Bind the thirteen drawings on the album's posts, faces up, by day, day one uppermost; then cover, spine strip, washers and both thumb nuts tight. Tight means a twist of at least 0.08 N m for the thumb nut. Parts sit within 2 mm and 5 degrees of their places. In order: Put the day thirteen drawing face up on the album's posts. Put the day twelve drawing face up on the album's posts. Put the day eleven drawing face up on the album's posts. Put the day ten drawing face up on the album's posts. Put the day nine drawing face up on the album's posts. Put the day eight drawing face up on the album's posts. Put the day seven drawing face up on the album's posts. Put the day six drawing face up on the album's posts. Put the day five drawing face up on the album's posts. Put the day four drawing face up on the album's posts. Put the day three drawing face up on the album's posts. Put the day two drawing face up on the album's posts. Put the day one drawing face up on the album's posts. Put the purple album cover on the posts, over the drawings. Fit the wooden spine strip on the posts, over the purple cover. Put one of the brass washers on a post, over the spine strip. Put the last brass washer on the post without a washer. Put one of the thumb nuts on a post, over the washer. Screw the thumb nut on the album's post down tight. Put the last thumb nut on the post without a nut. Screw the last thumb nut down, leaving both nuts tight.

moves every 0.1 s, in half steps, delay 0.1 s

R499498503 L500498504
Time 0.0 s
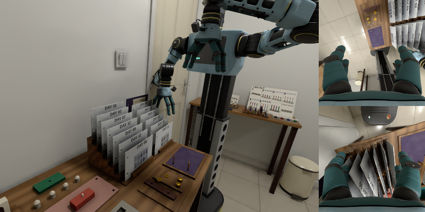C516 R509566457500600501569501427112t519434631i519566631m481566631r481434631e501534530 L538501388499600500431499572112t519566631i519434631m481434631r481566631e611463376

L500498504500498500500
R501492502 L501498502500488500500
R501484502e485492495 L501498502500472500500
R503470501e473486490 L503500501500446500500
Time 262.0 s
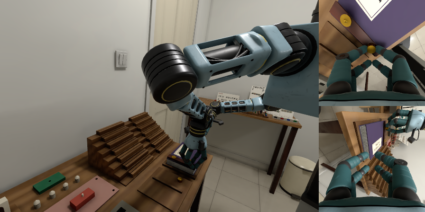C516 R562590445445548432469412463012t518486631i519514631m481514631r481486631e662540457 L540597382500600501598500519014t518514631i519484631m481492629r481509629e505505326

L478498510500668500500i500506498m500497501r500503501
L481498516500668500500t500498499i500505498m500497501r500503501
L486500520501668502500i500504499m500497501r500503501
L490500522501668502500m500497501r500503501
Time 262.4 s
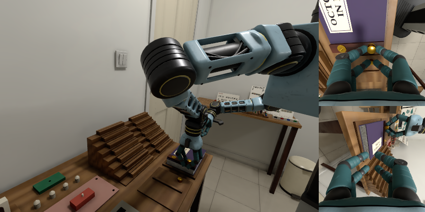C516 R562591445445548432469412463012t518486631i519514631m481514631r481486631e662540457 L536597384501600501576499435014t518514632i519484631m481490630r481511630e504503327

L496498525501668502500i500505498m500499500r500501500
L499498522500642500500t500495498i500508497m500502499r500498499
L502498515500594500500t500494498i500510496m500505498r500495498
Lt500492497i500512495m500507497r500493497
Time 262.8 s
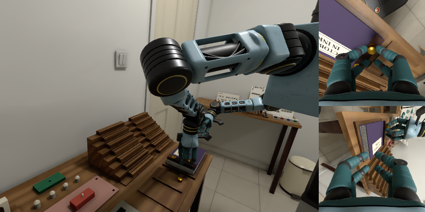C516 R562590445445548432469412463012t518486631i519514631m481514631r481486631e662540457 L535597387501600500499500400014t519515631i519484631m481488630r481513630e503503330

Lt500491497i500513495m500507497r500493497
Lt500492497i500511496m500503499r500497499
Lt500495498i500507498m500497501r500503501
Lt500496499i500506499m500496502r500504502
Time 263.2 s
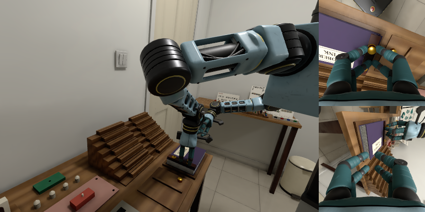C516 R562590445445548432469412463012t518486631i519514631m481514631r481486631e662540457 L535597388501600500478500402013t519514631i519485631m481493628r481507628e503503331

L502498499500490500500t500498499i500503499m500499500r500501500
L500498496500474500500t500499500i500501500m500502499r500498499
L501498490500440500500t500502500i500498500m500500499r500500499e501496497
L502498483500400500500t500504500i500496500m500497500r500503500
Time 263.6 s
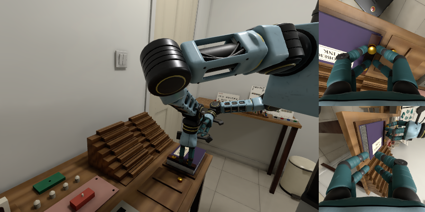C516 R562590445445548432469412463012t518486631i519514631m481514631r481486631e662540457 L535597388501600500482500402015t519515632i519484631m481491629r481509629e503503330

L506498478500366500500t500506499i500494499m500492501r500507501
L510498473500346500500t500505499m500491502r500509502
L514498476500336500500t500503500i500498500m500491502r500508502
L520498479500334500500t500501500r500506502
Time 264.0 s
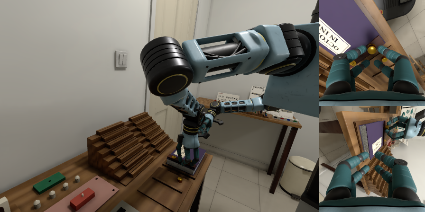C516 R562591445445548432469412463012t518486631i519514631m481514631r481486631e662540457 L535597385501600500541500409025t519521631i519480631m481486629r481514629e503503328

L522498487500332500500m500496501r500504501
L525498492500332500500t500499500m500497501r500503501
L526498496500332500500
L528498500500332500500e501514509
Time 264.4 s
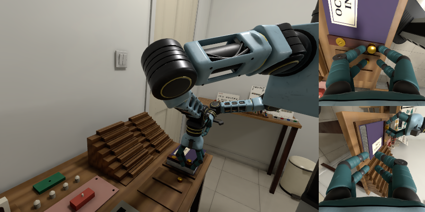C516 R562591445445548432469412463012t518486631i519514631m481514631r481486631e662540457 L538597383501600501597500475026t519522631i519479631m481480630r481520631e504504326

L527498507500332500500
L526498513500332500500
L522500517500332500500
L516498519500332500500
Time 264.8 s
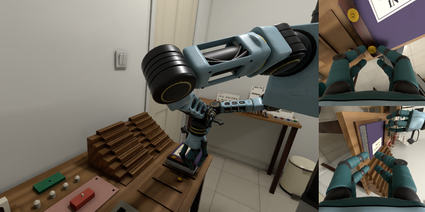C516 R562591445445548432469412463012t518486631i519514631m481514631r481486631e662540457 L541597384500600501580499560025t519521631i519479631m481479631r481521631e505507327

L509498523500332500500
L504498526500332500500
L499500526500332500500e503518512
L494500525500332500500e503514510
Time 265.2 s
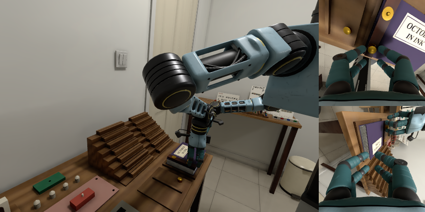C516 R562590445445548432469412463012t518486631i519514631m481514631r481486631e662540457 L543597387499600500503500600025t519521631i519479631m481479631r481521631e505510329

L489500520500332500500t500495500i500505500m500505500r500495500e503512505
L485500518501332502500e504512500
L480500514501336502500t500495500i500506500r500495500e503508498
L479498508500342500500t500499500i500502500m500501500r500499500
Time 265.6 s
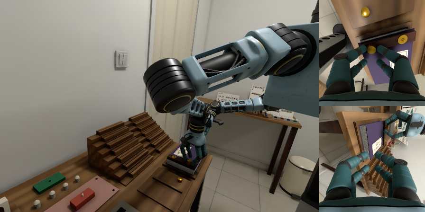C516 R562591445445548432469412463012t518486631i519514631m481514631r481486631e662540457 L542597390499600499424500564019t519518631i519482631m481482631r481518631e506513330

L481498504500376500500t500493497i500513495m500512495r500488495
L491498501500432500500t500483492i500527486m500525487r500474487
L504498500500506500500t500477488i500536478m500533480r500467480
L517498497500576500500t500480489i500533480m500523485r500477485
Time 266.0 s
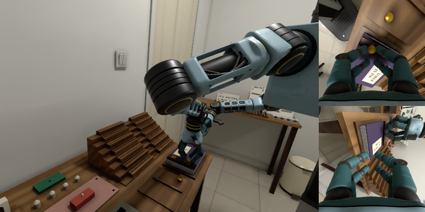C516 R562591445445548432469412463012t518486631i519514631m481514631r481486631e662540457 L539597392500600499400500499013t519514630i519485631m481492627r481507628e506513329

L525498495500626500500t500479490i500533481m500521487r500479487
L527498491500652500500t500480491i500532482m500520488r500480488
L524498486501662502500
L521498481501666502500t500481491i500531482m500520489
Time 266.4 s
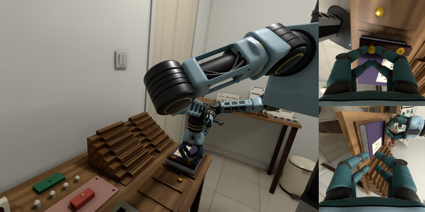C516 R562591445445548432469412463012t518486631i519514631m481514631r481486631e662540457 L541597391499600499412500548012t519514630i519486631m481495626r481505627e506513329

L515498477500668500500i500530483m500519489r500481489e494484501
L510498473500668500500t500482492i500529484m500518490r500482490e492476498
L505498474500668500500t500483492i500528485m500517490r500483490
L499498475500668500500t500483493m500516491
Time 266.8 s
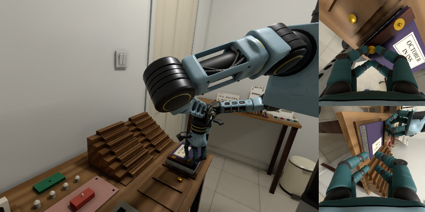C516 R562591445445548432469412463012t518486631i519514631m481514631r481486631e662540457 L543597388499600501482499598012t519514630i519485631m481495627r481505627e505511329

L493498476500668500500t499484493i500527486m500515491r500484491
L487498478501668502500i500526487m500515492r500485492
L482498481501668502500t500485494m500514493
L479500484501668502500i500525487r500486492
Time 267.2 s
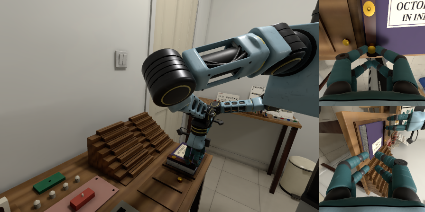C516 R562590445445548432469412463012t518486631i519514631m481514631r481486631e662540457 L542597384500600502565499576012t518514630i519485631m481495627r481505627e505508327

L476498491498668501500i500525488m500513493
L475498496498668501500t500486494i500524488r500487493
L473498502500668500500i500523489m500512494r500488494e495482503
L476500507500668500500t500487495i500522489m500511494r500489494e494486506
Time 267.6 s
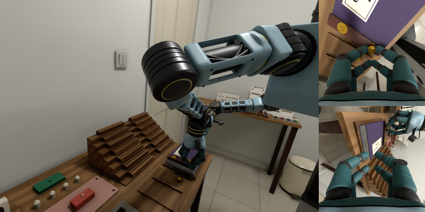C516 R562590445445548432469412463012t518486631i519514631m481514631r481486631e662540457 L539597383501600501600499496012t519514630i519485631m481494627r481505627e504505326

L479500512501668502500i500522490e493488516
L484500516501668502500
L489500520501668502500m500510495
L495500524500668500500t499488495i500521490r500490494
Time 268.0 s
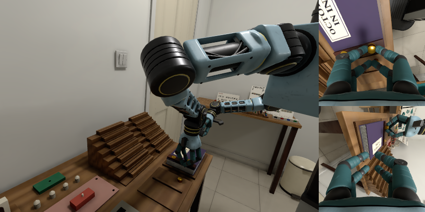C516 R562591445445548432469412463012t518486631i519514631m481514631r481486631e662540457 L535597384501600501559500419013t519514630i519485631m481494627r481506628e504503327

L499500522500640500500r500490495
L501500513500594500500
hold
hold
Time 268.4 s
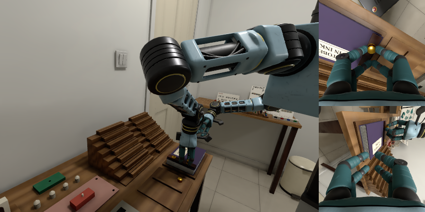C516 R562591445445548432469412463012t518486631i519514631m481514631r481486631e662540457 L534597388502600499486500401012t518514630i519485631m481494627r481506628e503503330

hold
hold
L502498499t500489496m500509495r500490495
L501498497500490500500t500494498i500511496m500505498r500495498
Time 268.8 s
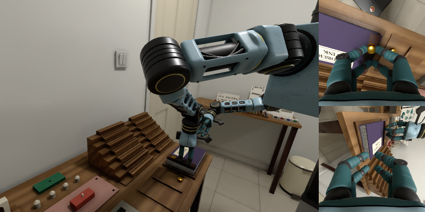C516 R562591445445548432469412463012t518486631i519514631m481514631r481486631e662540457 L534597388501600499478500402012t518513630i519485631m481494627r481506628e503503331

L500498496500474500500t500499500i500499500m500501500r500500501
L501496490500440500500t500502500i500498500m500498500r500502500
L503496485500400500500t500504500i500496500m500496500r500504500
L507496480500366500500t500506500i500496500m500492501r500508501
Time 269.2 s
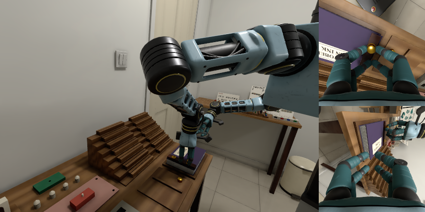C516 R562590445445548432469412463012t518486631i519514631m481514631r481486631e662540457 L534597387502600499489500401016t518515630i519483631m481493628r481507629e503502330

L512498477500346500500t500507500i500496500m500490502r500510502
L516500476500336500500t500503501i500498500m500490503r500510502
L521500481500334500500
L523500484500332500500m500495501r500505501e502504496
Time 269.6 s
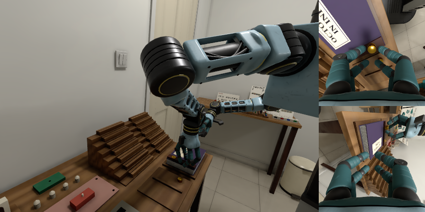C516 R562590445445548432469412463012t518486631i519514631m481514631r481486631e662540457 L535597384502600501560499420026t518522630i519479631m481484630r481516630e504503326

L526500489500332500500
L527500495500332500500
L529500502500332500500
L528498509500332500500
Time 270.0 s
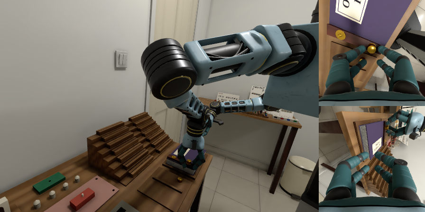C516 R562591445445548432469412463012t518486631i519514631m481514631r481486631e662540457 L539597382501600502600499497026t518521631i519479631m481480631r481520631e504504326

L527498514500332500500
L523498519500332500500
L518498522500332500500
L512498525500332500500
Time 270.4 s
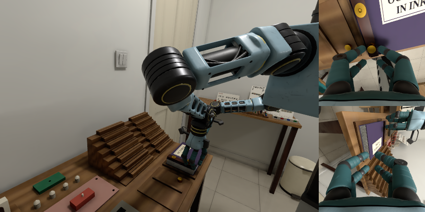C516 R562590445445548432469412463012t518486631i519514631m481514631r481486631e662540457 L542597384499600501565499576026t518521631i519479631m481479631r481521631e505508327

L505498525500332500500e503520517
L499500526500332500500
L492500526500332500500
L488500523500332500500t500495500i500506500m500504501r500496501
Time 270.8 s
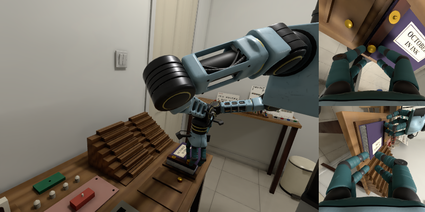C516 R562590445445548432469412463012t518486631i519514631m481514631r481486631e662540457 L543597388499600500481499598026t518521631i519479631m481479631r481521631e505511330

L483502519500332500500
L480500514500336500500t500495500r500495500
L477500509500342500500t500498500i500502500m500503500e503502494
L481498504500376500500t500493498i500512496m500511496r500489496
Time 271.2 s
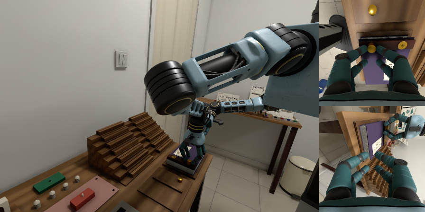C516 R562590445445548432469412463012t518486631i519514631m481514631r481486631e662540457 L541597391499600499411500546017t518516631i519483632m481483631r481517632e506514330

L490498499500432500500t500485493i500523489m500522489r500478489
L503498498501506502500t500481490i500530483m500528484r500472484
L514498496501576502500t500484492i500525487m500517491r500483491
L522496494501624502500i500525488m500513494r500487494
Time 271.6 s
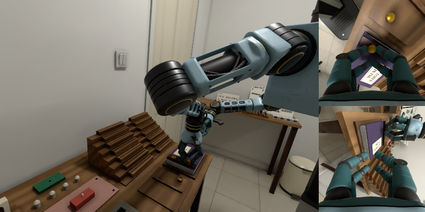C516 R562591445445548432469412463012t518486631i519514631m481514631r481486631e662540457 L539597392500600499400500500012t518514630i519486631m481494627r481505627e507514329

L523496489500652500500t500485494i500524488
L523496484500662500500
L518496480500666500500i500524489
L516496476501668502500t500486494i500523489m500512494r500488494e492482502
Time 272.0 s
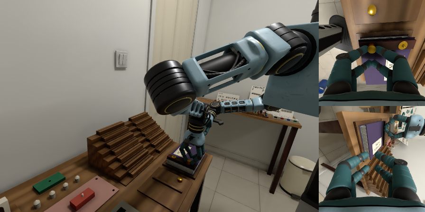C516 R562591445445548432469412463012t518486631i519514631m481514631r481486631e662540457 L542597391499600500424500565012t518514630i519486631m481494627r481505627e506513330

L510496473501668502500t500487495i500521491m500510495r500490495
L504498472501668502500t500488496i500520492m500509496r500491496
L498498473498668501500t501489496i500518492m500507496r500493496
L492498475498668501500t501490496i500518492m500506497r500494497
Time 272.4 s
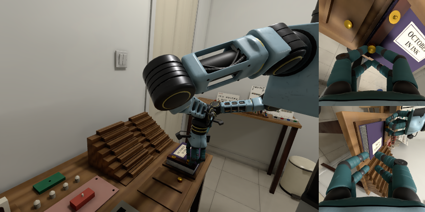C516 R562591445445548432469412463012t518486631i519514631m481514631r481486631e662540457 L544597387499600501504499600013t518514630i519485631m481494628r481506628e505510329

L487498478498668501500t500492497i500515494m500504498r500496498
L482498481500668500500t500493497i500513494m500502499r500498499
L477498485500668500500t500494498i500512496m500501500r500499500
L476498491500668500500
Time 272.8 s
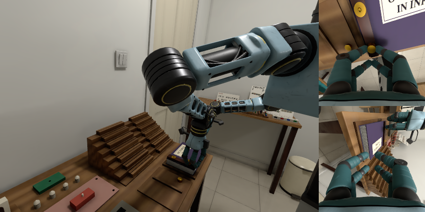C516 R562590445445548432469412463012t518486631i519514631m481514631r481486631e662540457 L542597383500600501580500559013t519514631i519485631m481493628r481506628e505507327

L477498497500668500500i500513495e495478499
L479498503500668500500i500512495
L480498509500668500500i500511496
L481496516500668500500t500494498i500510496m500501500r500499500
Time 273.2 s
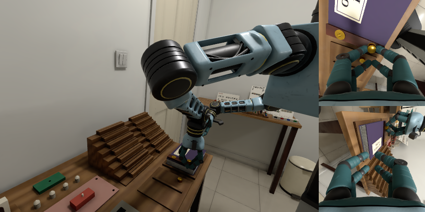C516 R562590445445548432469412463012t518486631i519514631m481514631r481486631e662540457 L538597382501600501597499474013t519514631i519485631m481493628r481507628e504504326

L483496519500668500500t500495498m500499500r500501500
L490496522500668500500i500509497
L496496525500668500500
L502496522500642500500m500501500r500499500e492498526
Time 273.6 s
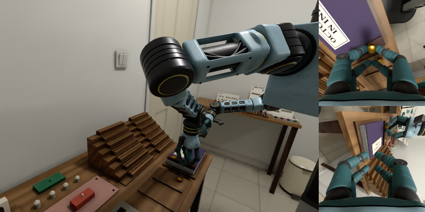C516 R562591445445548432469412463012t518486631i519514631m481514631r481486631e662540457 L534597385501600500540499408014t519515631i519485631m481492629r481508629e503503328

L502496515500594500500t500493498i501513495m500503499r500497499e493496520
Lt500492497i501514494m500505498r500495498e495496512
Li501514494m500504498r500496498
Lt499493497i501512495m500502499r500498499
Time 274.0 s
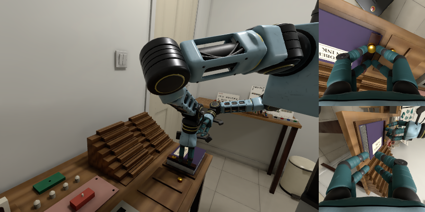C516 R562591445445548432469412463012t518486631i519514631m481514631r481486631e662540457 L534597388501600499480499402014t519515631i519485631m481493628r481507628e502503331

Lt499494498i501511496m500501500r500499500
Li501511496
L502498496502490499500t500497499i501506498m500501500r500499500
L501496495502474499500t501500500i500501500m500501500r500499500
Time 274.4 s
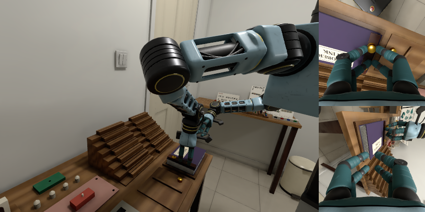C516 R562591445445548432469412463012t518486631i519514631m481514631r481486631e662540457 L534597388501600499478499402014t518515631i519485631m481493629r481507628e502503331

L501496490500440500500t501502500i500498500m500498500r500502500
L504496484500400500500t500504500i500496500m500496500r500504500
L507496480500366500500t500506500i500494500m500491501r500509501
L512498477500346500500t500506499i500495499m500490501r500510501
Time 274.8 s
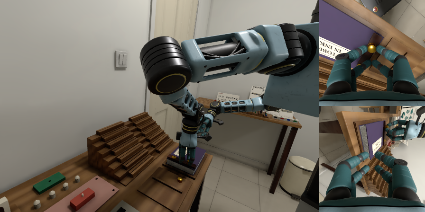C516 R562590445445548432469412463012t518486631i519514631m481514631r481486631e662540457 L534597387501600500503500400018t519517631i519483632m481491629r481508629e503502329

L517498478500338500500t500503500i500498499m500491502r500509502
L521500481500334500500r500507501
L524500486500332500500t500499500m500496501r500504501e502506496
L526500489500332500500t500499500r500503501
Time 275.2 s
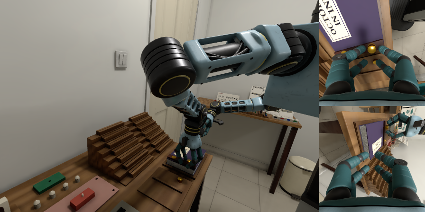C516 R562591445445548432469412463012t518486631i519514631m481514631r481486631e662540457 L536597384501600501576499435027t519522631i519479631m481482630r481518630e504503326

L527500495500332500500
L526500501500332500500
L526500508500332500500
L524498514500332500500
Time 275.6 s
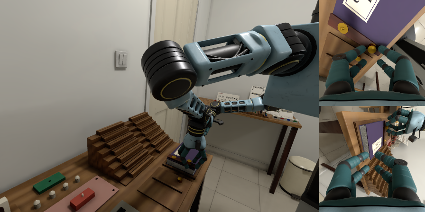C516 R562591445445548432469412463012t518486631i519514631m481514631r481486631e662540457 L540597383500600501598499520026t519521631i519479631m481479631r481521631e504505326

L522498517500332500500
L517498520500332500500e503522517
L511498523500332500500e501520518
L504498526500332500500
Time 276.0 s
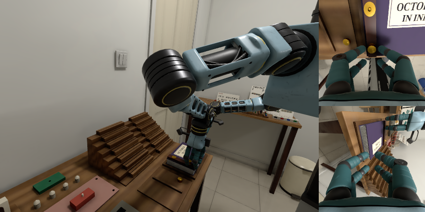C516 R562590445445548432469412463012t518486631i519514631m481514631r481486631e662540457 L543597385499600501546499589026t519521631i519479631m481479631r481521631e505509328

L496498525500332500500
L491498524500332500500
L486498520500332500500t500495500i500504500m500504500r500495500
L484498516500332500500
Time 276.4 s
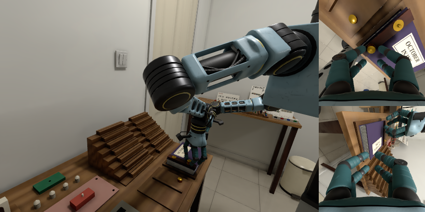C516 R562591445445548432469412463012t518486631i519514631m481514631r481486631e662540457 L543597389499600500459499591026t519521631i519479631m481479631r481521631e505511330

L481498511500336500500i500504500m500504500r500495500
L481498507500342500500t500495500i500505500m500504500r500495500e501500495
L484500505500376500500i500499500m500504500r500496500e501500497
L492500502500432500500t500497499i500505498m500504499r500495498
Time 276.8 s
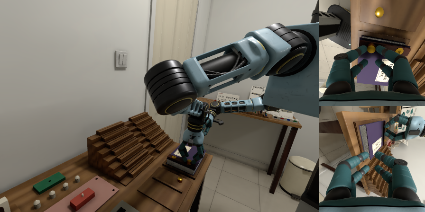C516 R562590445445548432469412463012t518486631i519514631m481514631r481486631e662540457 L540597391500600499404500526017t519516631i519482631m481483631r481516631e506513329

L503500501500506500500t500488494i500521490m500519491r500480490
L515500498501576502500t500479489i500535481m500530482r500469481
L522500494501626502500t500479489i500535480m500528482r500472482
L524498490501652502500t500479489m500524485r500477485
